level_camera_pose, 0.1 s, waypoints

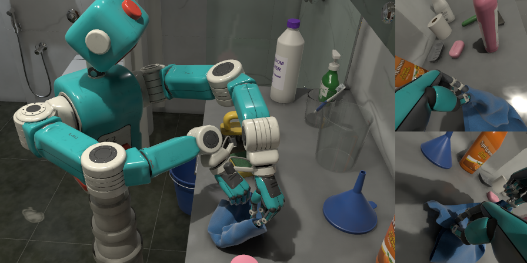R 95 613 605, 12 99 12, 70 0 -72, 0, tips 11 25 81, 12 36 82, 4 30 42, -6 28 37, -14 28 34. L 111 556 499, -33 94 -3, -63 -20 75, 0, tips 8 -26 81, 11 -36 82, 4 -30 42, -6 -28 37, -14 -28 34. Camera 654, 0 58 82, 100 -1 0
R524653401512599512570500428000t500500500i500500500m500500500r500500500l500500500 L528639375467594497437480575000t500500500i500500500m500500500r500500500l500500500

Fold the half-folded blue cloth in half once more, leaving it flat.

R525656401t501510496i501490496r500499501l500499500 L528639375468595497437481575000t504487495i501510496l500501500
